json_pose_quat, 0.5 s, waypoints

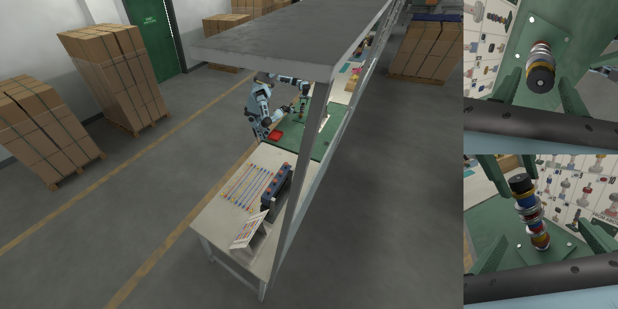R 441 -109 995, 74 60 -31, 63 -78 0, 110. L 500 -34 1043, 1 1 -100, -100 6 -1, 58. Base. Camera 442 -2267 2272, -28 67 -69, 94 32 -7
{"right": {"position": [0.441, -0.109, 0.995], "rotation": [0.195, -0.763, -0.270, -0.553], "gripper": 0.110}, "left": {"position": [0.500, -0.034, 1.043], "rotation": [0.004, -0.687, 0.727, 0.000], "gripper": 0.058}, "base": [0.000, 0.000, 0.000]}

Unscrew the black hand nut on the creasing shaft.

{"left": {"position": [0.501, -0.033, 1.043], "rotation": [0.005, -0.689, 0.725, 0.000], "gripper": 0.054}}
